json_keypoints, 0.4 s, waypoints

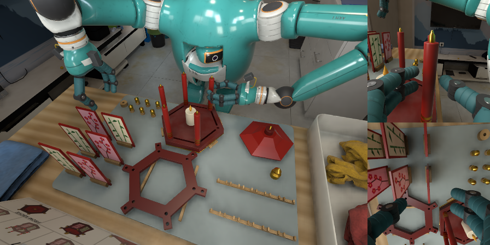R 552 -177 1020, 0 0 -100, -100 0 0, 60, tips 0 -39 145, 12 38 147, -12 38 147. L 322 84 912, 4 -100 -6, -100 -4 1, 28, tips 0 23 145, 12 -21 147, -12 -22 147. Base. Camera 848 190 1340, -62 -27 -74, -33 94 -7
{"right": {"points": [552.5, -176.5, 1140.1, 592.1, -176.7, 1020.0, 512.2, -177.1, 1020.2], "thumb": [0.0, -39.0, 145.2], "index": [11.5, 38.3, 146.9], "middle": [-11.5, 37.8, 146.6]}, "left": {"points": [318.0, 203.9, 919.3, 298.4, 83.4, 912.4, 346.0, 85.0, 912.2], "thumb": [0.0, 23.4, 145.3], "index": [11.5, -21.2, 147.0], "middle": [-11.5, -21.6, 146.8]}, "base": [0.0, 0.0, 0.000]}

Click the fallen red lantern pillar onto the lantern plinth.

{"right": {"points": [552.7, -176.5, 1140.0, 592.5, -177.0, 1019.9, 512.1, -176.7, 1020.1], "thumb": [0.0, -39.2, 145.2], "index": [11.5, 38.2, 147.0], "middle": [-11.5, 37.7, 146.7]}, "left": {"points": [318.0, 206.1, 920.7, 292.4, 85.2, 913.5, 352.5, 87.5, 913.1], "thumb": [0.0, 28.6, 145.2], "index": [11.5, -27.9, 146.9], "middle": [-11.5, -28.3, 146.7]}, "base": [0.1, 0.5, 0.000]}
